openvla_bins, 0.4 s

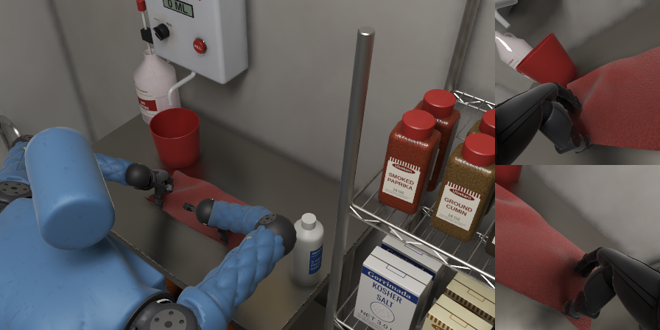R -38 201 1553, 4 73 68, 63 -54 55, 61, tips 17 8 123, 27 85 125, 6 85 124, -16 85 121. L -269 101 1673, 4 73 68, -17 68 -71, 56, tips 17 -10 123, 27 -83 125, 6 -83 125, -16 -83 121. Camera 2116, -4 -73 -68

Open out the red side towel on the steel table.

128 128 128 128 128 128 150 128 131 129 128 125 128 128 125 129 128 126 128 128 128 128 127 127 129 138 128 125 129 128 129 128 128 130 128 128 130 128
